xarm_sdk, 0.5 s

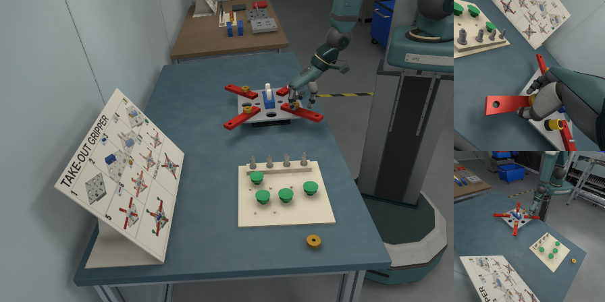R 288 -335 91, 0 0 -100, 53 -85 0, 23, tips 15 20 124, 15 72 125, 7 43 74. Base. Camera 1235 -89 642, -69 -41 -59, -43 89 -11
arm.set_servo_cartesian([287.8, -335.2, 90.8, -179.9, 0.2, 31.9])
arm.set_gripper_position(202)
arm.move_thumb(14.9, 20.1, 124.1)
arm.move_index(15.1, 72.4, 125.1)
arm.move_middle(6.7, 43.4, 73.6)
base.move(0.0, 0.0, 0.0)

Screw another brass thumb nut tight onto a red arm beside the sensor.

arm.set_servo_cartesian([269.1, -346.9, 90.9, -180.0, -0.1, 29.0])
arm.set_gripper_position(201)
arm.move_thumb(15.2, 20.0, 124.1)
arm.move_index(15.0, 73.2, 125.0)
arm.move_middle(6.7, 43.5, 73.4)
base.move(0.2, 0.0, 0.1)
